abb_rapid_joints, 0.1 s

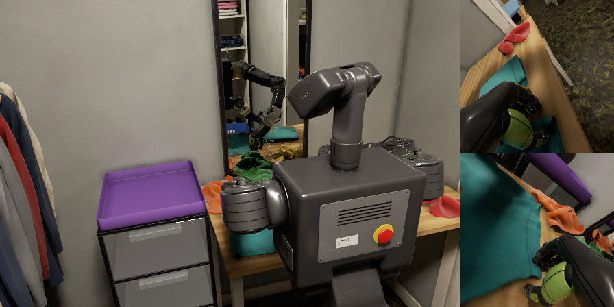R joints 76 33 -96 61 125 -46 -63, 586 -137 817, 3 8 -100, 31 95 8, 37, tips 15 20 124, 21 72 125, 4 73 125, -12 69 121, -28 71 109. L joints 66 -4 -94 92 53 -53 21, 314 -221 816, 0 0 -100, -17 99 0, 34, tips 14 -23 124, 21 -71 125, 4 -72 125, -12 -70 122, -27 -72 110. Torso joints 403. Base. Camera -602 375 1580, 90 -18 -40, -22 -97 -6
T_ROB_R: MoveAbsJ [76.4,32.8,-96.5,61.1,124.9,-46.0,-63.4], vmax, fine, tool0;
T_ROB_R: g_MoveTo 37.2;
T_ROB_R: Set_thumb [15.3,20.0,124.4];
T_ROB_R: Set_index [21.2,71.7,125.5];
T_ROB_R: Set_middle [3.9,72.6,125.2];
T_ROB_R: Set_ring [-12.5,69.0,121.5];
T_ROB_R: Set_little [-27.8,71.0,109.4];
T_ROB_L: MoveAbsJ [65.6,-3.9,-94.5,91.6,52.9,-53.1,21.0], vmax, fine, tool0;
T_ROB_L: g_MoveTo 33.9;
T_ROB_L: Set_thumb [14.1,-22.9,124.3];
T_ROB_L: Set_index [20.8,-71.0,125.1];
T_ROB_L: Set_middle [3.9,-72.5,125.1];
T_ROB_L: Set_ring [-12.4,-69.9,121.7];
T_ROB_L: Set_little [-27.2,-71.5,109.6];
Set_torso [402.7];
Set_base [0.0,0.0,0.0];

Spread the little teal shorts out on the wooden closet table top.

T_ROB_R: MoveAbsJ [75.9,32.1,-96.3,60.5,125.0,-45.7,-63.8], vmax, fine, tool0;
T_ROB_R: g_MoveTo 15.8;
T_ROB_R: Set_thumb [16.3,38.0,120.4];
T_ROB_R: Set_index [20.2,63.7,123.5];
T_ROB_R: Set_middle [3.9,68.6,124.2];
T_ROB_R: Set_ring [-12.5,67.6,121.4];
T_ROB_R: Set_little [-27.7,69.7,109.4];
T_ROB_L: MoveAbsJ [64.2,-3.0,-93.8,92.4,51.7,-53.6,20.5], vmax, fine, tool0;
T_ROB_L: g_MoveTo 25.8;
T_ROB_L: Set_thumb [15.1,-26.9,124.3];
T_ROB_L: Set_index [20.8,-67.8,125.3];
T_ROB_L: Set_middle [3.9,-68.3,125.3];
T_ROB_L: Set_ring [-12.4,-66.9,121.7];
T_ROB_L: Set_little [-27.1,-68.5,109.6];
Set_base [0.2,0.0,0.0];
